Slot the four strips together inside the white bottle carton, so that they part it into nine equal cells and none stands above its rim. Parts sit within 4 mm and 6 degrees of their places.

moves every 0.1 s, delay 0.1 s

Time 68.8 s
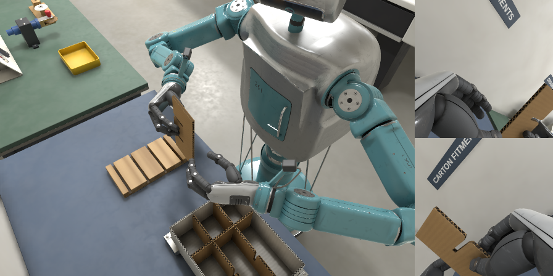C550 R483637372552510415415500448002t516538624i521555625m505555625e460663488 L498639349448505585585500552031t515476624i521430625m504430626e614651319

L491498515t500496499i500503499m500502499
L486497521t500498500i500502500m500503500
L484496523500499500500t500499500i500501500m500501500e482482492
L486496521t500496500i500502500m500502500
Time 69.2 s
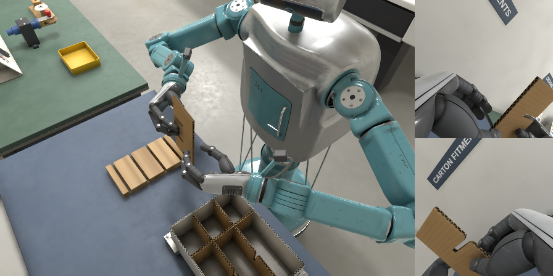C550 R483637372552510415415500448002t516538624i521555625m505555625e460663488 L492638357448505585585500552027t515474624i521432625m504433625e608648316

L490497516t500497500i500504500m500503500
L494499509t500500501i500501500m500501500e493493497
L498500503t500496499i500503499m500503499
Lt500501500i500499500m500501500
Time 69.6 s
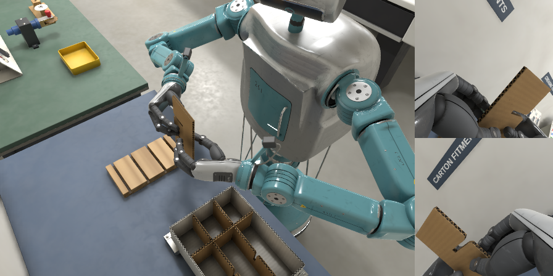C550 R483637372552510415415500448002t516538624i521555625m505555625e460663488 L490637361447505585585500553022t515471624i521435625m504435625e605644315

Lt500497499i500502500m500502500
Lt500500501i500500501
Lt500497500i500504500m500505500
Lt500497500i500504500m500505500
Lt500496500i500505500m500505500
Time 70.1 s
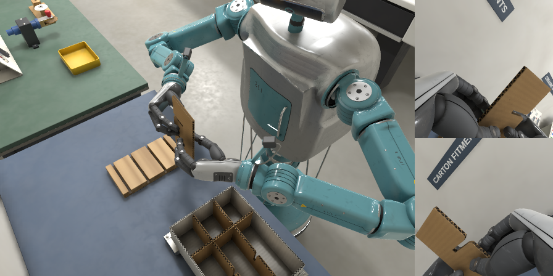C550 R483637372552510415415500448002t516538624i521555625m505555625e460663488 L490638361447505585585500553016t515469624i521437625m504439625e605644315

Lt500497500i500504500m500505500
Lt500497500i500505500m500505500
Lt500496500i500505500m500505500
Li500505500m500505500
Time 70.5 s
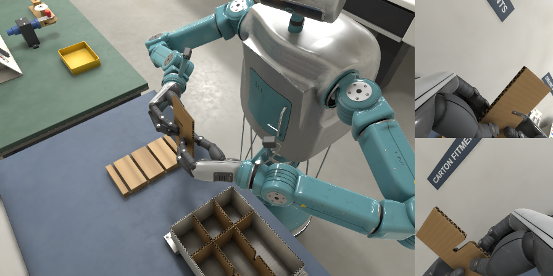C550 R483637372552510415415500448002t516538624i521555625m505555625e460663488 L490638361447505585585500553006t515465624i521443625m504445625e605644315

Lt500501500i500505500m500501500
Lt500498499i500501499m500501499
Rt500510497 Lt500493498i500502499m500502499
Lt501488497i499504498m500503498
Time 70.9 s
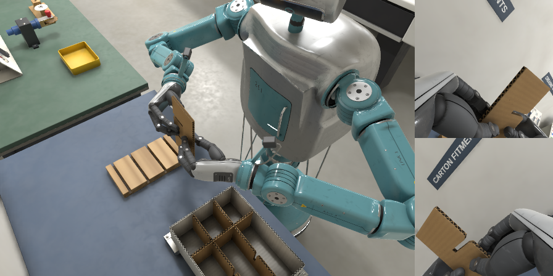C550 R483637372552510415415500448001t516538624i521555625m505555625e460663488 L490638361447505585585500553004t515466624i521446626m504447626e605644315

Lt501489497i499506498m501504498
Lt501490497m501505498
hold
Rt500505499i500497499m500499500
R501500501t501500500i500499500m500499500
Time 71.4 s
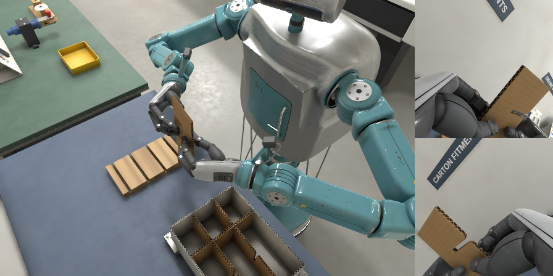C550 R483637372552510415415500448002t516538624i521555625m505555625e460663488 L490638361447505585585500553002t516463624i521446625m504447626e605644315

R501500502t500499500i500501500m500501500
R499500503t500499500i500502500m500502500e499496504
R497499506t500498500i500502500m500503500 L501501497
R494498510t500497500i500503500m500503500 L505501490
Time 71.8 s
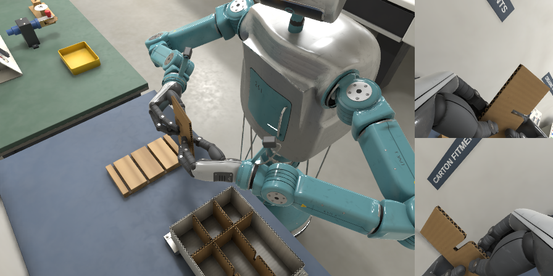C550 R483637373552510415415500448006t516536625i521557625m505556625e460662490 L490638361447505585585500553002t516463624i521446625m504447626e605643315

R492498514t499492500i500508500m500509500 L508501485499501500500
R487497522t499491500i500509500m500509500 L511502480494504501500
R483496530 L515503477490506502500
R482495536 L515502478487508503500
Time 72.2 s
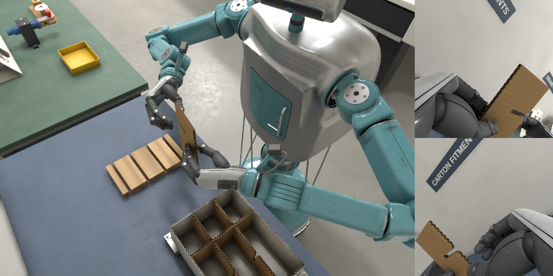C550 R479636380552510415415500448022t515528625i521565625m505565625e459658501 L493639354450509586587503550002t516463624i521446625m504447626e610649317

R482495539 L513501481485509504500
R482495541 L510502484484510504500
R484495541e512474550 L509503485483510504500
R488496535e513475542 L509503486483510504500
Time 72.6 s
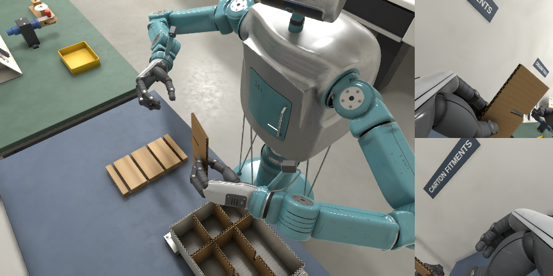C550 R472634394552510415415500448026t515526625i521567625m505567625e461653516 L499640347459523588591515539002t516463624i521446625m504447626e610652318

R491497525 L509502486483510504500
R495499513 L508502486483510503500
R498500505 L508503487483510503500
L508502488483509503500
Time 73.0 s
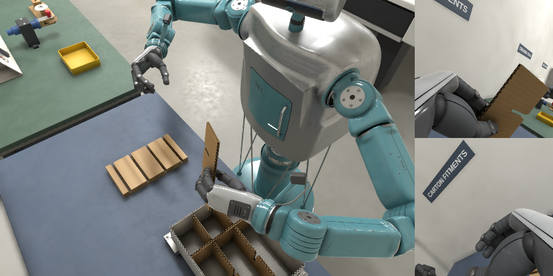C550 R468633406552510415415500448026t515526625i521567625m505567625e466645529 L503642341469543585594528520002t516463624i521446625m504447626e607653317

R500500500 L507501487483509504500
L507501486483510504500
L507502486483510503500
L508502487484510503500
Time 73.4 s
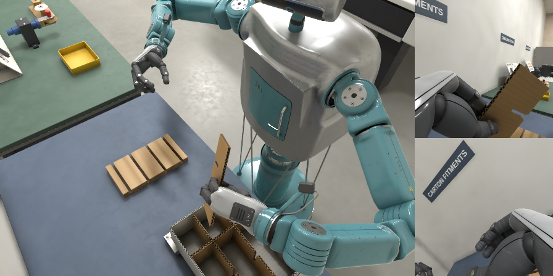C550 R468633406552510415415500448026t515526625i521567625m505567625e466645530 L506643335478561576593535499002t516463624i521446625m504447626e602653316

L508502488484509503500
L509502489483509503500
L509502489483510503500
L509503488483510504500
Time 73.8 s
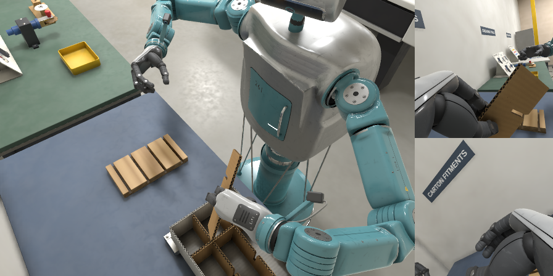C550 R468633406552510415415500448026t515526625i521567625m505567625e466645530 L510645330484577562590537478002t516463624i521446625m504447626e597651315

L509504488483510504500
L509504488483509503500
L508503488483509503500
L508503489483510503500e499489498
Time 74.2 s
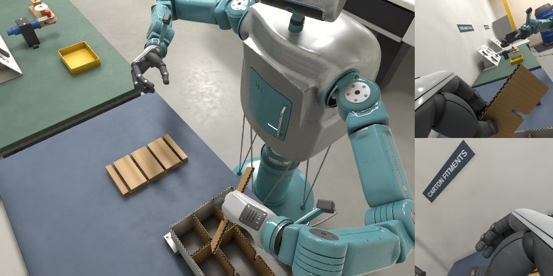C550 R468633406552510415415500448026t515526625i521567625m505567625e466645530 L514647323487590541583533454002t516463624i521446625m504447626e594648315

L508503489483510503500e501489498
L509503489483510503500e501490498
L509503489484510504500
L509503489484509504500
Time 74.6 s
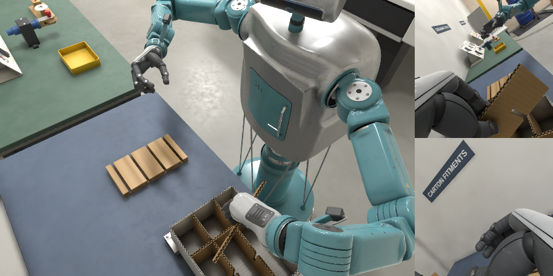C550 R468633406552510415415500448026t515526625i521567625m505567625e466645530 L517649318487597523575525438002t516463624i521446625m504447626e595644314

L509505489483509503500
L509511489483509503500
L509517490484509503500
L507521492489507502500
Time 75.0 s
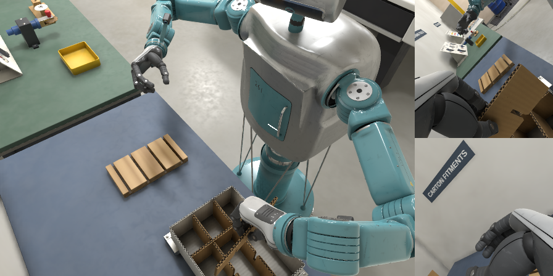C550 R468633406552510415415500448026t515526625i521567625m505567625e466645530 L521652312482598499563510423002t516463624i521446625m504447626e598644314

L503521496494504501500
L500516499
hold
hold
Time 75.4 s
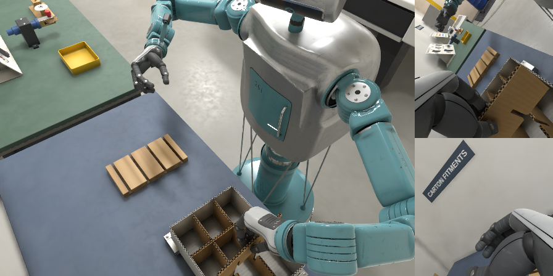C550 R468633406552510415415500448026t515526625i521567625m505567625e466645530 L522660310481598491559504419002t516463624i521446625m504447626e601645315

L500500500
hold
L500500500500501500500
L501501499499503501500
L502502499499505501500
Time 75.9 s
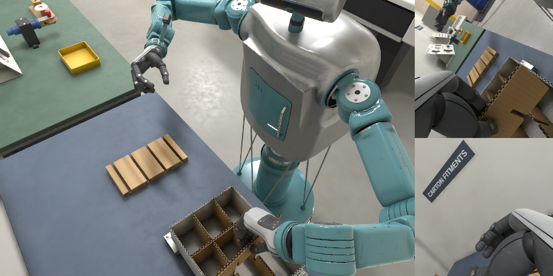C550 R468633406552510415415500448026t515526625i521567625m505567625e466645530 L522660310481598492558504418002t516463624i521446625m504447626e601645315

L503503499499507500500
L503504499499507500500
L502507500
L501509501
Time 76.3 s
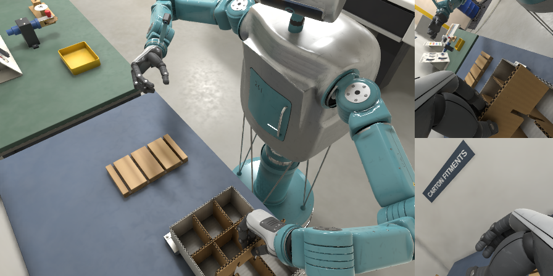C550 R468633406552510415415500448026t515526625i521567625m505567625e466645530 L523662310479597492550503414002t516463624i521446625m504447626e601646315

R500500500 L501508501
L501508501
L502506501t499490497
L503506502
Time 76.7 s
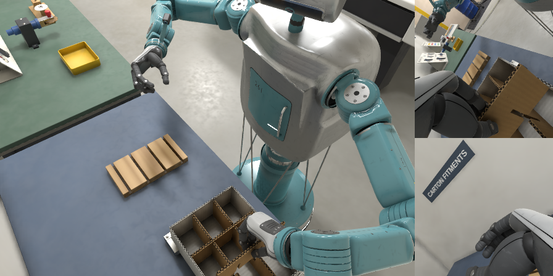C550 R468633406552510415415500448026t515526625i521567625m505567625e466645530 L524665310479597492550503414002t516463624i521446625m504447626e602647315

L502508501
L500511499501500499500
L498514497502500498500
L497516497502500497500
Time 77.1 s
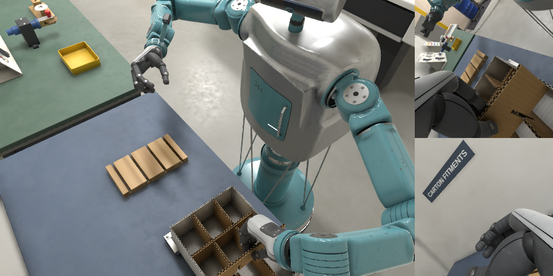C550 R468633406552510415415500448026t515526625i521567625m505567625e466645530 L524669310480598493550504414002t515463624i521446625m504447626e603648315

L498516498501500497500
L498514499501500498500
L499508499501500499500
hold
